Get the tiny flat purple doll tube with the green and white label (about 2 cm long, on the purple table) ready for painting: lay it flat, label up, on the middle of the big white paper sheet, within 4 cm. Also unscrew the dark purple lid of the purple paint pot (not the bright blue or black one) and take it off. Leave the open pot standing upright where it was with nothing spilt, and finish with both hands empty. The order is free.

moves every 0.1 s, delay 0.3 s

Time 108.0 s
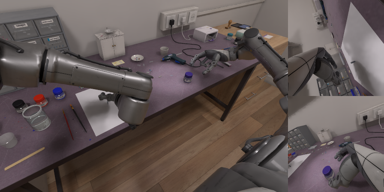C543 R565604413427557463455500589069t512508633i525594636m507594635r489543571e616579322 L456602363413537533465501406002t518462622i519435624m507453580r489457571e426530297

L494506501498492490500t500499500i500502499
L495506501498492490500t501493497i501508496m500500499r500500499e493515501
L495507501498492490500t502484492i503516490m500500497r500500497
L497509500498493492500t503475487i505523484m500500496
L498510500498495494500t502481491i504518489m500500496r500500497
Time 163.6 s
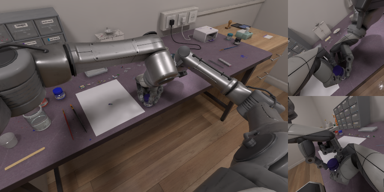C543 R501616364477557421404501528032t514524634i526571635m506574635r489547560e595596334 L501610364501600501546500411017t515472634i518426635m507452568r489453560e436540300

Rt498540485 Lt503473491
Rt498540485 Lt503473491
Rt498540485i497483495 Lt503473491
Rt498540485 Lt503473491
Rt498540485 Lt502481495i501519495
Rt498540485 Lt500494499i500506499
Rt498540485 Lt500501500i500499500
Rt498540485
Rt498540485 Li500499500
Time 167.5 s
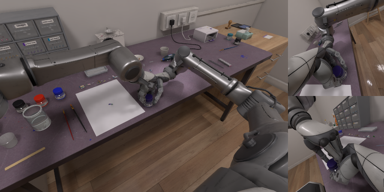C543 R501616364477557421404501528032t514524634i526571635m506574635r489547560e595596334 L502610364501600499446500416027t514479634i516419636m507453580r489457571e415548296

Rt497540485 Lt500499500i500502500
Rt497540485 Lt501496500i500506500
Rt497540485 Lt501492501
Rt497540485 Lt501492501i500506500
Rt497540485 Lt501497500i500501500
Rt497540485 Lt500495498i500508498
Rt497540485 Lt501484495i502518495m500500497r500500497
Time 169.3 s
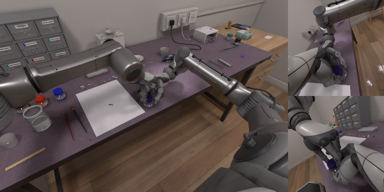C543 R501616364477557421404501528032t514524634i526571635m506574635r489547560e595596334 L502611364502600499453500412017t515472634i517426635m507453571r489456563e415554296

Rt497540485 L500498499500480501500t502473491r500498499
Rt497540485 L500498499500480501500t502472491
Rt497540485 L500498499500480501500t502472491
Rt497540485 L500498499500480500500t502472491
Rt497540485 L500498499500480500500t502473491i503527490
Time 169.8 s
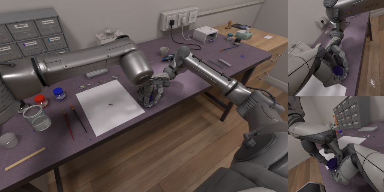C543 R501616364477557421404501528032t514524634i526571635m506574635r489547560e595596334 L502610364502600500485500401017t515472634i518426635m507452568r489454560e419548298

Rt496540485 L500498499500480500500t502473491
Rt496540485 L500498499500480501500t502473491
Rt496540485 L500498499500480501500t502472491e523493502
Rt496540485m500480492 L500498499500480501500t502472491
Rt496540485 L500498499500481501500t502472491
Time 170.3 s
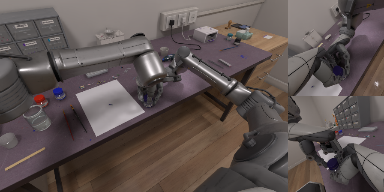C543 R501616364477557421404501528032t514524634i526571635m506574635r489547560e595596334 L501610364502600500520500402017t515473634i517426635m507452568r489453560e428545299

Rt496540485 L500498499500484500500t502472491
Rt496540485 L499498499501488500500t502472491e512506501
Rt496540485 Lt502472491
Rt496540485 L499498499500498501500t503472491
Rt496540485 Lt503472491
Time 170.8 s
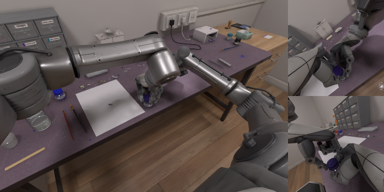C543 R501616364477557421404501528032t514524634i527571635m507574635r489547560e595596334 L501610364502600500550499413017t515473634i517426635m507452568r489453560e437543300

Rt496540485 Lt503472491
Rt496540485 Lt503472491
Rt496540485 Lt503472491
Rt496540485 Lt502480494i502519494
Rt496540485 Lt500494499i500506499
Rt497540485 Lt500501500i500499500
Rt497540485
Rt497540485 Li500499500
Rt497540485 Lt500500499i500498500
Rt497540485 Lt500502500i500496500
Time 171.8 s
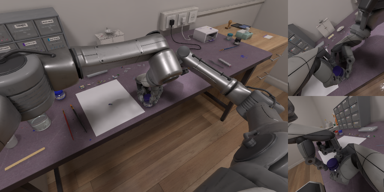C543 R501616364478557421404501528032t514524634i527571635m507574635r489547560e595596334 L501610364501600501552500415019t514474634i517426636m507452568r489453560e439544300

Rt497540485 Lt499506500i499492500m500501504r500502504
Rt497540485 Lt499505500i498491499m500501506r500501505
Rt497540485 Lt500503500i498490499m500500506r500501506
Rt497540485 Lt500499500i498490499m500500507r500501506
Rt497540485 Lt500499500i498489500m500500506r500501505
Rt497540485 Lr500502504
Rt497540485 L498498500501504500500i498489500m500500502e498496500
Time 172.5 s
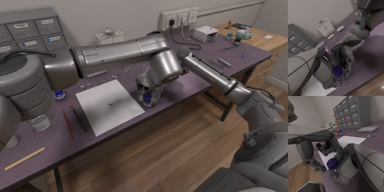C543 R500616364478557421404501528032t514524634i527572635m507574635r489547560e595596334 L501610364501600501552500415027t513480634i517423635m507453574r489454565e439544300

Rt497540485 L498498500501508500500i498489500e495489499
Rt497540485 L498498500500514500500i498489500r500500501e492482498
Rt497539485 L498498500500518500500i498488501
Rt497539485 L498498500500520499500
Rt497539485 L498499499500520499500
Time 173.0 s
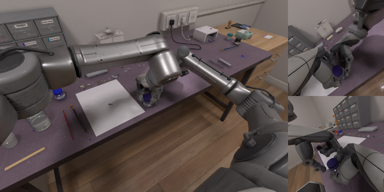C543 R500616365478557421404501528032t514525634i526572635m507575635r489547560e595596334 L502610364501600501548501412026t514479634i516421635m507453580r489457571e438542300

Rt497539485 L499499499500520499500i500494500
Rt497540485 L499499499500520500500
Rt497540485 L500500498499520500500i501500500
Rt497540485 L500500498499520499500i501506500
Rt497539485 L500500498500520499500i501509500
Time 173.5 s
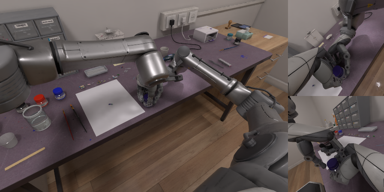C543 R501616364477557421404501528032t514525634i526572635m507575635r489547560e595596334 L501609364501600501516501401031t514479634i515412636m507453580r489457571e430538299

Rt497539485 L500499499500520499500
Rt497540485 L500500499500520500500
Rt497540485 L499499499500520499500
Rt497540485 L499499498500520499500i500501500
Rt497539485 L499499499500519499500
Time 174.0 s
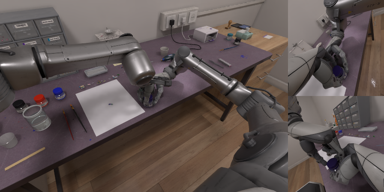C543 R501616364477557421404501528032t514525634i527571635m507575635r489547560e595596334 L502610364501600500481500402028t514480634i516418636m507453580r489457571e421541298

Rt497540485 L500499499500516500500
Rt497540485 L500499499500511500500
Rt497540485 L500500498500506499500
Rt497540485
Rt497539485
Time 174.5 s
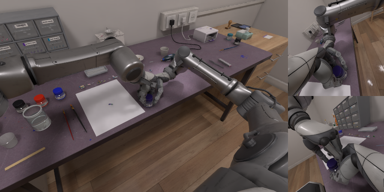C543 R501616364477557421404501528032t514525634i527571635m507575635r489547560e595596334 L502610364501600499450500414027t514479634i516419636m507453580r489457571e415547296

Rt497540485
Rt497540485 Lt500499500i500503500
Rt497540485 Lt501495500i500506500
Rt497540485 Lt501492501i500506500
Rt497540485 Lt501495500i500506499
Rt497540485 Lt501496500i500501500
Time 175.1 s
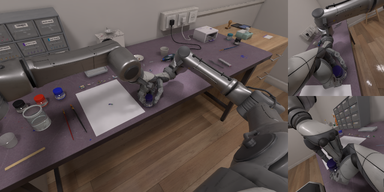C543 R501616364477557421404501528032t514525634i527572635m507575635r489547560e595596334 L502610364501600499445500416026t514479634i516421636m507453580r489457571e414549296

Rt497540485 Lt500494498i501509498r500500499
Rt497540485 Lt501483495i502519495m500500497r500500497
Rt497540485 Lt502474491i504529490
Rt497540485 Lt502473491i504529490m500500496r500500497
Rt497540485e498501501 Lt502473491i505529490m500500497r500500497e501510500
